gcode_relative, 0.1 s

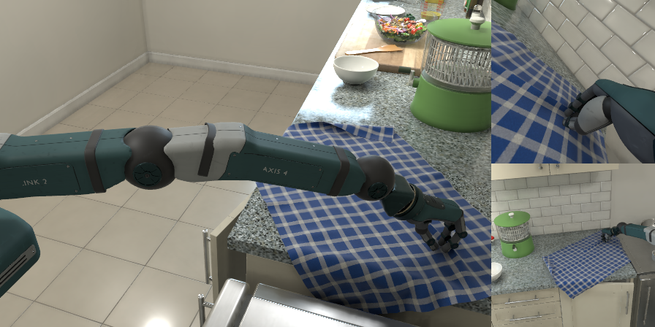R 413 -779 927, 10 -24 -97, 38 -89 26, 2, tips 16 39 124, 21 56 125, 4 55 125. Camera -310 -640 1523, 79 27 -55, 33 -94 1

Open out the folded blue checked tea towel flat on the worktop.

G91 G1 X0.0 Y0.0 Z0.0 A0.0 B0.0 C0.0 S2.8
